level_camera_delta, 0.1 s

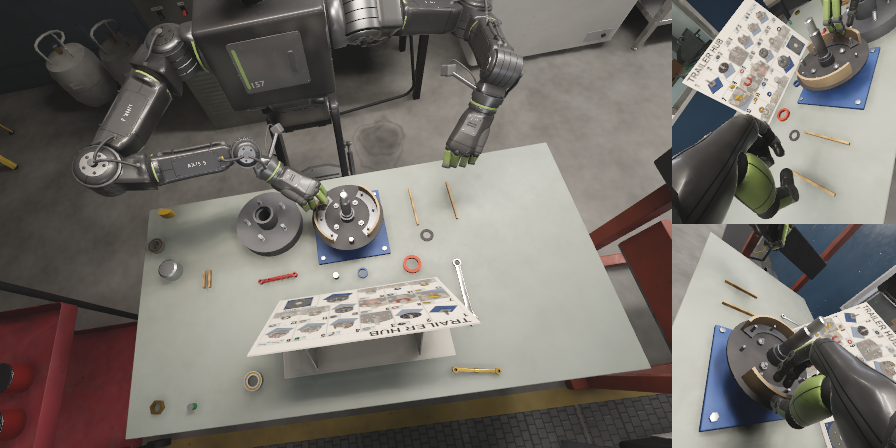R -144 797 411, 16 98 -13, 92 -19 -35, 15, tips 15 31 123, 24 62 125, 6 62 125, -10 42 58, -22 41 52. L 207 745 487, 1 100 0, 54 0 84, 8, tips 18 -31 106, 18 -63 108, 7 -43 74, -10 -40 66, -22 -39 60. Base. Camera 1761, -10 91 40, 99 11 0

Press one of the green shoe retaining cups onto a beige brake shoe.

R500480501500500500503t501498501i499502500m501501500r500499503l500500504 L500500500500500500499t500500500i500501500m500500500r500500500l501500499 B500500500
